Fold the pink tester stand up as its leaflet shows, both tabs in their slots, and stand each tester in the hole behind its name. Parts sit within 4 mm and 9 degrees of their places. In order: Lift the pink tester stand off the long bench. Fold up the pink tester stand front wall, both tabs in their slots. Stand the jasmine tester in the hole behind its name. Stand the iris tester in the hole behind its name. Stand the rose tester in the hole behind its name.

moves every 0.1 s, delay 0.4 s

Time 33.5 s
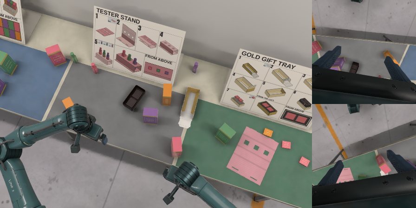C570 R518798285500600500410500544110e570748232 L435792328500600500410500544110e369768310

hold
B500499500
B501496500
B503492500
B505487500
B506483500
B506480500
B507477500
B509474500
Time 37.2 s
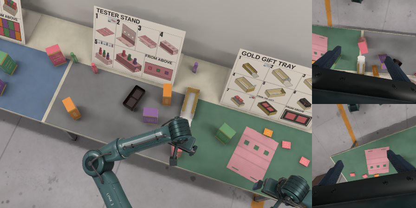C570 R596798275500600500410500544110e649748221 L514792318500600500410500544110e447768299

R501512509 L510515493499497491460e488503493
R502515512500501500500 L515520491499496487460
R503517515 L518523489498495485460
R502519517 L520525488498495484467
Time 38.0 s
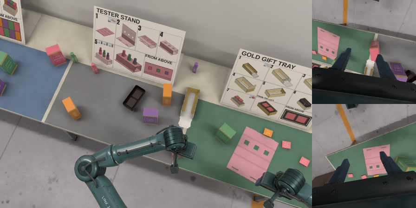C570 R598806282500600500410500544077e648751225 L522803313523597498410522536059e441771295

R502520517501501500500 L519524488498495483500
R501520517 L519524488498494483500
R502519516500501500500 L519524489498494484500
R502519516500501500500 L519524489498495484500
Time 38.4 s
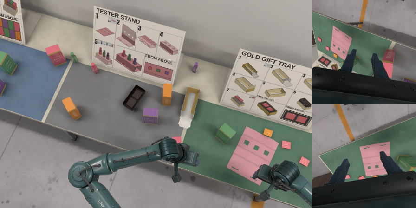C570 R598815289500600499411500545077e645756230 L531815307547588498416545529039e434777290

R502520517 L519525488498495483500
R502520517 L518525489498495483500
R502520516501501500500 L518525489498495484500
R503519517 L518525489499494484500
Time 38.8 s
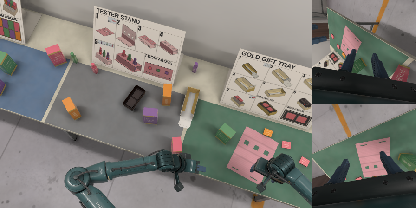C570 R599823297500600499411500547077e642761235 L539825302567574500428566520039e430781285

R503520517500501500500 L519525488499494483500
R502519516 L518524488498495483500
R502519516 L517524488498495484500
R503519516501501500500 L516524489498495484500
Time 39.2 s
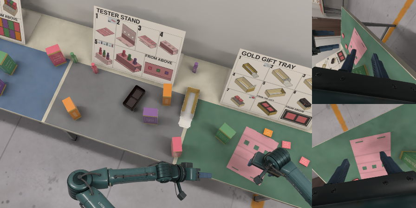C570 R600832304500600500412500547077e638766239 L548836297583555504445583513039e429788283

R503519517 L515524490498495484500
R502519516 L515523490498494484500
R501518515500501500500 L514521490498494485500
R500515514 L512518492499496488500
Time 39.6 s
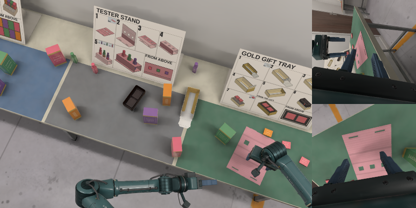C570 R601841311500600499412500548077e633772244 L556847291594532510467594506039e432805277

R500512512 L509516493499497490500
R501509509 L507512494499497492500
R501506505 L505508496499498495500
R501503502
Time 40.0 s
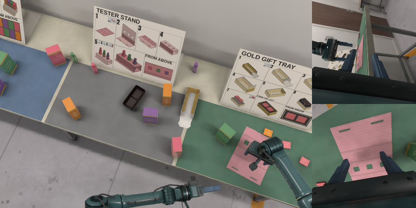C570 R602849318499600499413500550077e626778248 L562857287598510516490599502039e438824265

hold
hold
hold
R500503500
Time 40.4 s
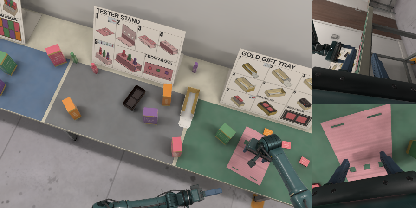C570 R602853322499600500413500549077e620781251 L565861285598500520500600500039e444831260

R501507499
R501510499
R500511499
R500511499
R500510500
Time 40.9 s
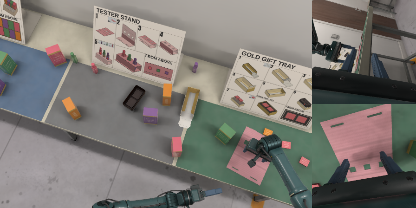C570 R602853322500600500413500550077e620781251 L565861285598500520500600500039e444831260

R500508500
R500506499
R500504499
R500505499
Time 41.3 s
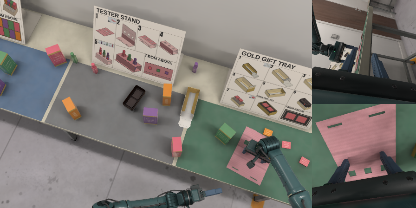C570 R603858321500600500413500549077e619784250 L565861285598500520500600500039e444831260

hold
hold
R500503499
R500502499
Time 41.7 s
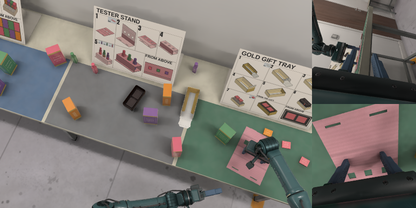C570 R603860321500600500413500549077e619785251 L565861285598500520500600500039e444831260

R499502497
R499501496
R498501494 L500500499
R497501491500499500500
R496501489500497500500 L500499500
R495501487500496500500
R494501485500495500500
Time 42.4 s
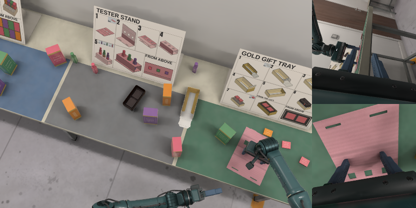C570 R602860320500600500413500549077e620785250 L565861285598500520500600500039e444831260

R495501485500495501500
R496501486500495501500e511494495 L500499499
R495501485499495500500
R495501485499495500500 L499499500
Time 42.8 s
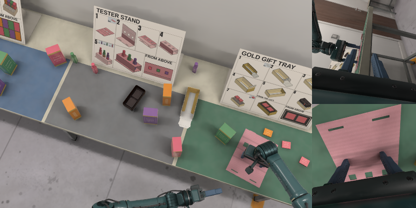C570 R601860316500600500411500546077e625783248 L565861285598500520500600500039e444831260

R495500486500495500500
R495500486500495500500 L500499500
R494500486500495500500 L501499499
R495500486500495500500 L500499499
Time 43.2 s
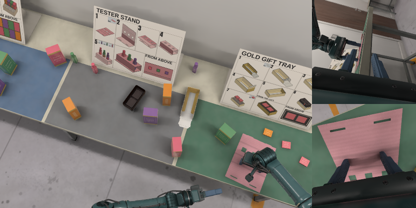C570 R598860309500600500408500539077e630781245 L565861284598500520500600500039e443831260

R495500487500495500500
R496500488499495500500 L500500500
R497500490499496500500
R498501494
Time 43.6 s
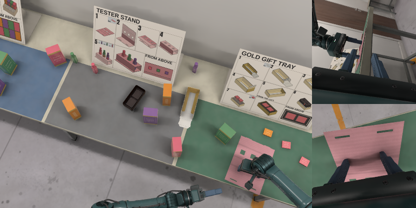C570 R596860303500600500405500532077e634780243 L565860284598500520500600500039e443831260

R499501496500499500500
hold
hold
hold
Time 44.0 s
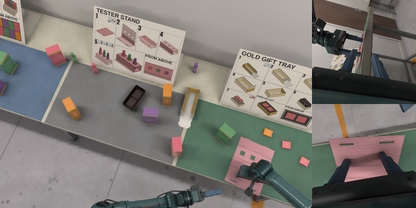C570 R594860298500600500403500525077e636779241 L564860284598500520500600500039e443831260

R500496500
R500493500500500500510
R501493503501500500500
R502496506502501500500
R504496510503502499500
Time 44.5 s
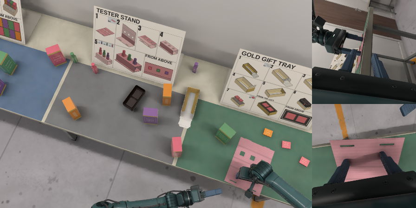C570 R594860297500600500403500524077e637779240 L565860284598500520500600500039e443831260

R505495514504503498500
R506495518505504498500
R508494521506505498500
R508495523507505498500
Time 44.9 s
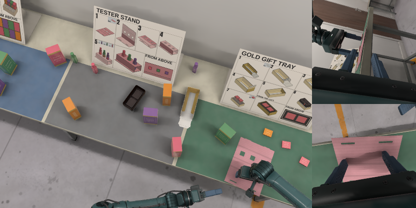C570 R594857298500600501403500524087e637778240 L565860284598500520500600500039e443831260

R508498523507505498500
R509502522507505498500
R509504521507505498500
R507505518506505498500
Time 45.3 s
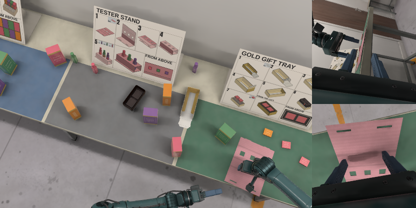C570 R597855305504600508405501530087e636777242 L565860284598500520500600500039e443831260

R506505515505504498500
R505504511503502498500
R503503508502501499500
hold
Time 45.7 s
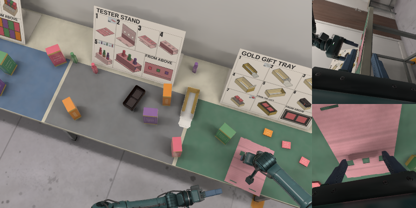C570 R601855315508598518407500538087e633778243 L565860284598500520500600500039e443831260

hold
hold
R500503500
R499506500
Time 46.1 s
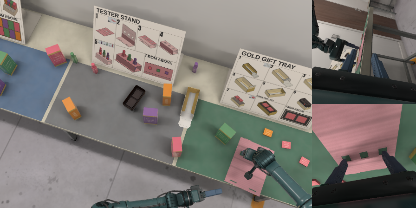C570 R603857321511597523409500541087e630779245 L565860284598500520500600500039e443831260

R499506500
R500504500
hold
hold
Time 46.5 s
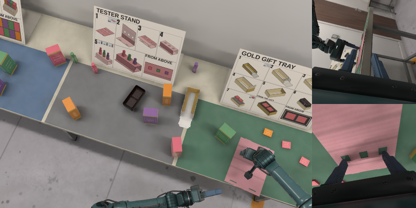C570 R603858321511597523409500542087e630780245 L565860284598500520500600500039e443831260

R499500499
R498500497501499500500
R498500495501498500500
R497500494500498500500
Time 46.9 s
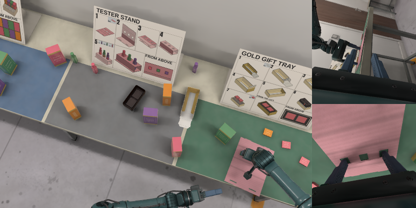C570 R603860321511597523409500542087e630781245 L565860284598500520500600500039e443831260

R497500492499497500500
R496501490500496500500
R495501489500496500500
R495500489500496500500
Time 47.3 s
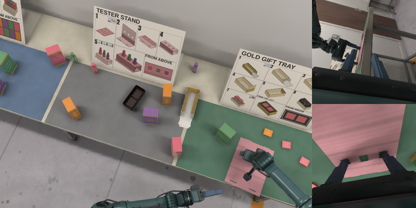C570 R602860319510597524408500540087e631780245 L565860284598500520500600500039e443831260

R496500489500495500500
R496500489500495500500
R496500489499496500500
R496501490499496500500
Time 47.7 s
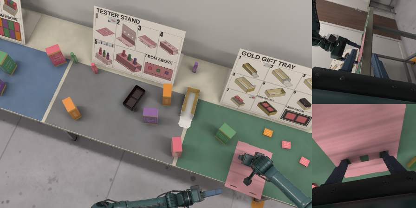C570 R601860315509597524406500535087e633779243 L565860284598500520500600500039e443831260

R497500492500496500500
R497500493500497500500
R498500495500498500500
R498500497
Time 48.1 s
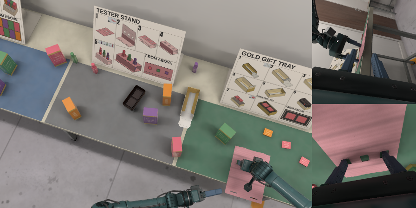C570 R599859311508597525404500529087e636778241 L565860284598500520500600500039e443831260

R499500499
hold
hold
R501496500 L500499500
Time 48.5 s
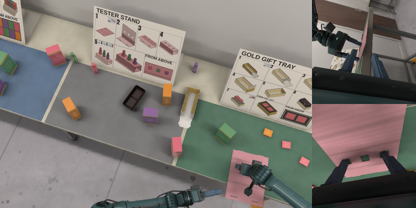C570 R597860307507597525403500524087e638778239 L565860284598500520500600500039e443831260

R501492501 L500498500500500500494
R501490499499499501500 L502499501
R501489497497499501500 L504500501500500500492
R502485495496500501500 L506500501
R501480492495500501500 L508500502500500500494
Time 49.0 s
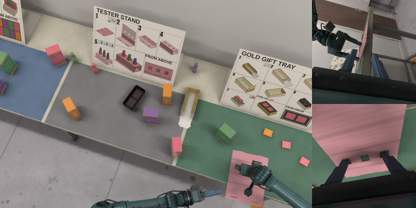C570 R597859307506597525403500524087e638778239 L565860284598500520500600500039e443831260

R501475489493500501500 L511500502
R501471487492500502500 L512500502
R501470487492500502500 L512500502
R501471488492500502500 L512500502
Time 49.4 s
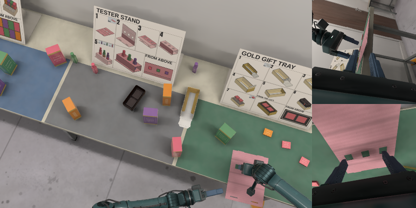C570 R598854306505597522403500523087e639775238 L566860285598500520500600500028e444831260

R501474489492500502500 L511500502
R502478490493500501500 L510500502
R502483492495500501500 L507500502
R501489494e501491498 L504500501
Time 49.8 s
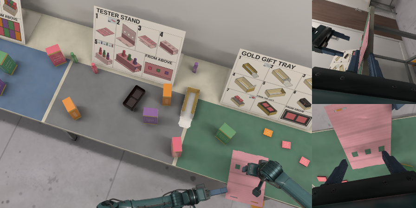C570 R598841301502599511403500523087e641768236 L571860285598500520500600500022e448834261

R501495497498500500500 L502500500
hold
hold
hold
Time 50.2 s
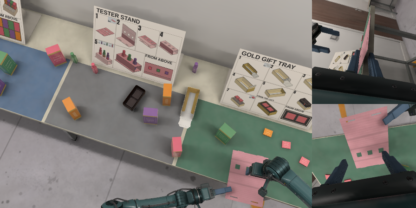C570 R599831296500600501403500523087e642764235 L575860286598500520500600500022e452835261

L500500500500500500478
hold
hold
hold
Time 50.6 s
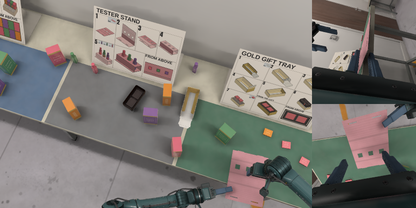C570 R599830295500600500403500523087e642762235 L576860286598500520500600500022e453835261

hold
hold
R502497500500505502460 L501499500
R504494499501510504460 L501497500501500500500
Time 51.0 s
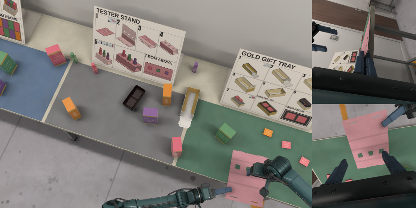C570 R599830295500600500403500523087e642762235 L576860286598500520500600500002e453835261

R508492498501515507460 L501495500
R510489497499520509466 L500494501502500499500
R512485497498527512500 L500493502503500499500
R514482497497532514500 L501492502503501499500
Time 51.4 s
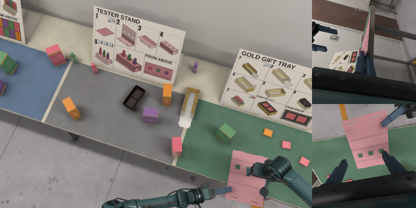C570 R599830295499600500403499526087e643762235 L576860286598500520500600500001e453835261

R516481496494534516500 L501490501503501499500
R516481496492535517500 L501489501503500499500
R516480496490535517500e513500478 L501489501503500500500
R516480496489534518500 L501490501503501499500
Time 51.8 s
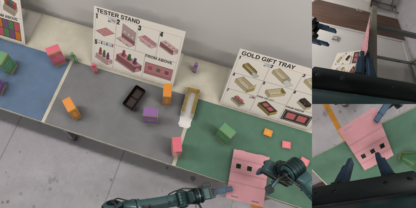C570 R603825295486599502417487554051e648763228 L576857287598498520501600503001e452835261

R514480497486534518500 L501489501503501499500
R513480498484533518500 L501490501503501499500
R513479498482533519500 L500490501503500499500
R513479498481532519500 L500490501503500499500
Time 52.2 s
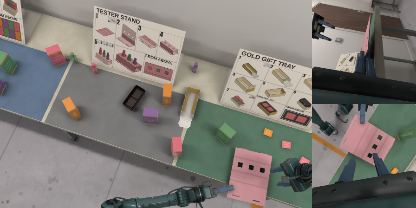C570 R611816293463593505461480590044e655764219 L577853287598497519502600508001e452835262

R511480499479530519500e503498491 L501490501503501499500
R510480500477529520500 L501490502503501499500
R509480501477527520500 L500490502503500499500
R507481502477524519500 L500490502503500499500
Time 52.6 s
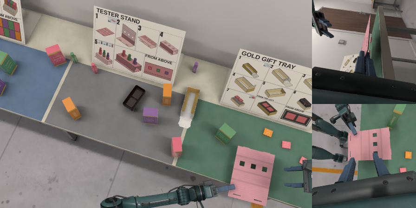C570 R617806292441580509515500599044e658765212 L577848288598494517503599512001e452834264

R505485502479520516500 L500492501502501500500
R504488503483516514500 L501493501502501500500
R502491502488511510500 L501496500
R501494501492507507500 L500497500501500499500
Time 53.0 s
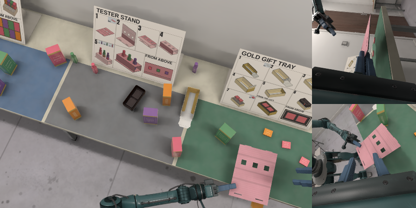C570 R622798292425564515550541577044e660765208 L577844289598492516505598517001e451834265

R500497501495503503500 L500498500
R500500501498501501500
R500500500
hold
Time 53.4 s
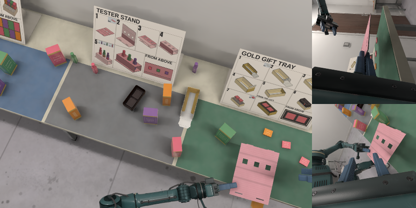C570 R624792293417551520554569549044e660765207 L578841289598492515505598520001e451833266

R500500500500500500487 L500499500
R501500501497502502500 L500497500
R501500502494505504500 L499493500
R502501503489509507500e500497499 L499489500499500500500
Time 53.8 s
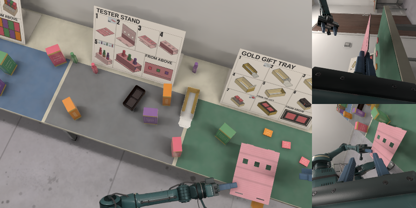C570 R624791293416550520553573544044e660765207 L578840289598491515506598520001e451833266

R503501504484512510500 L500484501499501501500
R504500506478516513500 L499479501499501501500
R505500507473518517500 L497476501499501500500
R505499508471519519500 L497475502498502500500
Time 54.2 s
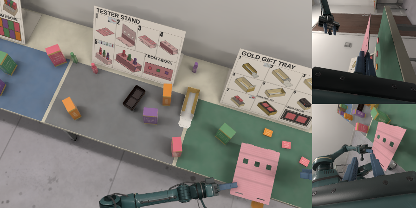C570 R624791293415548521552576538031e660766207 L577839289598491515506598520001e451833266

R505500509469519520500 L498475504498502501500
R504501509468518521500 L498476505498502501500
R504500509468517522500 L498477506498502500500e497484513
R503500510467516523500 L498477506498502500500
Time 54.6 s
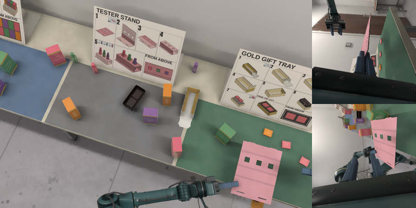C570 R626791296412538527540592500031e660766207 L577830289599492514505598518001e449831268

R502501511467515523500 L497478506498502501500
R501502511466514523500 L497479507498502501500
R501501511466514525500 L496480508498502500500
R500501512466513526500 L496482509498502501500
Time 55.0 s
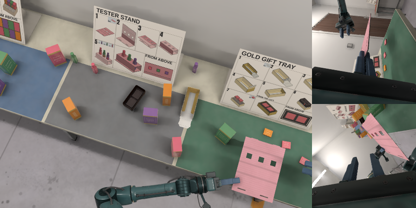C570 R628791300410525536503586449031e660768207 L576819291599494511505599515001e447825273

R499501512467512526500e500497501 L496483510498502501500e497487509
R497502512466511527500 L497483511498502501500e495471518
R497501512466511528500 L496482512497503500500
R497501513467510528500 L496484512497502500500e495463520
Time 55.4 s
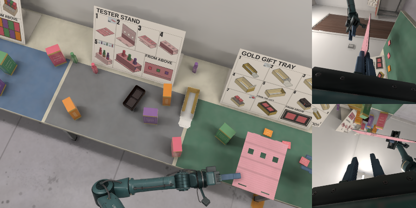C570 R628792304413513547463544418031e660769207 L574810294600495509504599511001e446818280

R498502513467510529500 L497486511498502501500e497470514
R496501514468510530500 L497486512498502501500
R495501514468509531500 L496488513497502501500
R495503514469509531500 L496491513497502501500
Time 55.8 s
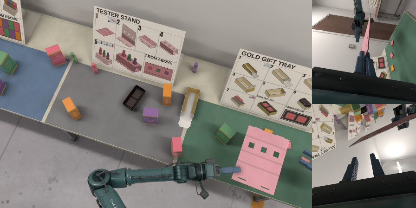C570 R627792310418505557443480420031e660768208 L573803299600497505503600508001e444804288

R495502514471508530500 L497492514498502501500
R496502512475507526500e497493505 L498494512498502501500
R497502509480506521500 L498496510498502501500
R497501506486504515500 L499498507
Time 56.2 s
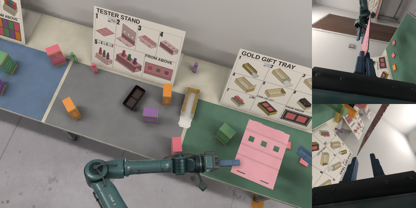C570 R626793316426500568457423453031e660767208 L571797304600498503502600504001e443790294

R498500504491503511500 L499499504
R499500502495502506500 L500500502
hold
L500500500
